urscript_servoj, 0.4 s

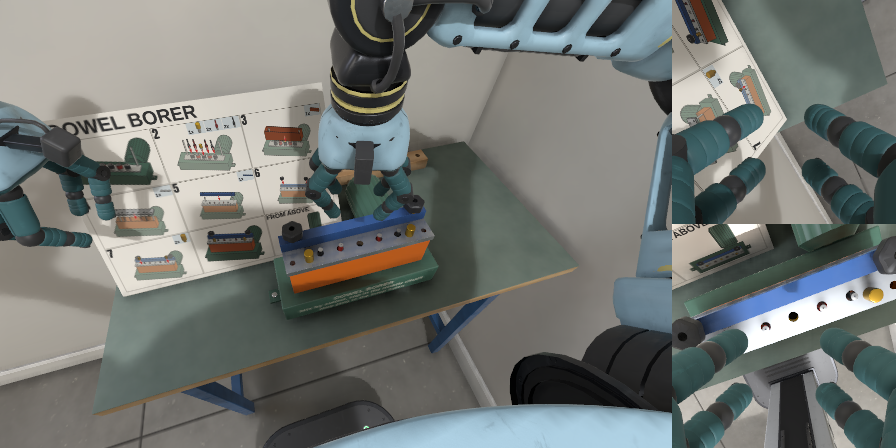R joints 121 43 -88 123 -65 98 12, 349 -117 1035, 11 -4 -99, -35 -94 0, 40, tips 18 -28 131, 19 28 131, -19 28 131, -19 -28 131. L joints 110 54 -81 111 -69 108 -146, 403 201 1041, 0 -1 -100, -88 47 -1, 22, tips 19 19 131, 19 -19 131, -19 -19 131, -19 19 131. Torso joints 602. Base. Head -17 52. Camera 125 -21 1295, 59 -18 -79, -29 -96 0
servoj([2.1135, 0.7520, -1.5337, 2.1451, -1.1310, 1.7153, 0.2052]) # right
rq_move(164) # right
set_thumb([0.018, -0.028, 0.131]) # right
set_index([0.019, 0.028, 0.131]) # right
set_middle([-0.019, 0.028, 0.131]) # right
set_ring([-0.019, -0.028, 0.131]) # right
servoj([1.9157, 0.9385, -1.4128, 1.9440, -1.2083, 1.8836, -2.5455]) # left
rq_move(205) # left
set_thumb([0.019, 0.019, 0.131]) # left
set_index([0.019, -0.019, 0.131]) # left
set_middle([-0.019, -0.019, 0.131]) # left
set_ring([-0.019, 0.019, 0.131]) # left
set_torso([0.602])
set_base([0.000, 0.000, 0.0000])
set_head([-0.2952, 0.9065])

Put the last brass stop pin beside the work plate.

servoj([2.0635, 1.1312, -1.5207, 2.0761, -1.1516, 1.8927, -0.1993]) # right
set_middle([-0.019, 0.028, 0.130]) # right
servoj([1.9152, 0.9383, -1.4137, 1.9441, -1.2094, 1.8838, -2.5455]) # left
set_ring([-0.019, 0.020, 0.131]) # left
set_base([0.000, 0.000, 0.0001])
set_head([-0.2932, 0.9069])
